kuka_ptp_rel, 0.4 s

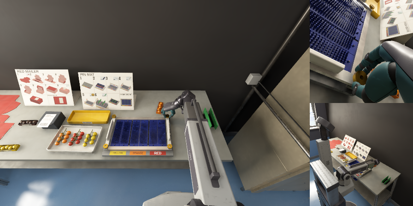R joints 2 82 117 38 -79 -88, 644 95 69, -1 1 -100, 17 99 1, 20, tips 15 31 120, 23 65 122, 6 68 122, -8 28 70, -17 29 63. Torso joints 701. Base. Head 1 46. Camera 35 173 832, 70 2 -72, 3 -100 0

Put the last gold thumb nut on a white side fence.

PTP_REL {A1 -3.19, A2 -1.08, A3 -71.0, A4 -9.93, A5 24.70, A6 38.45}
GRIP(5.2)
